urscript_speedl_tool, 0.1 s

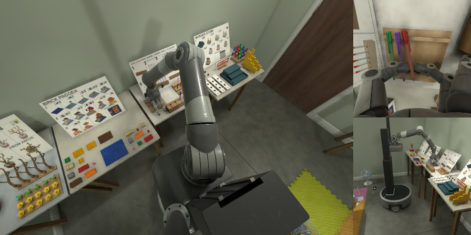R -185 905 676, -5 100 7, 57 9 -82, 13, tips 0 -19 158, 30 122 159, 0 17 160, -30 125 157. Base. Head -25 60. Camera 1707, 0 87 50, 100 0 0

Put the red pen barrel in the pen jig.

speedl(in_tool([-0.006, 0.001, 0.016, 0.00, 0.00, 0.00]), a=5)
rq_move(234)
set_thumb([0.000, 0.000, 0.000])
set_index([0.000, 0.000, 0.000])
set_middle([0.000, 0.000, 0.000])
set_ring([0.000, 0.000, 0.000])
set_base([0.000, 0.000, 0.00])
set_head([0.00, 0.00])
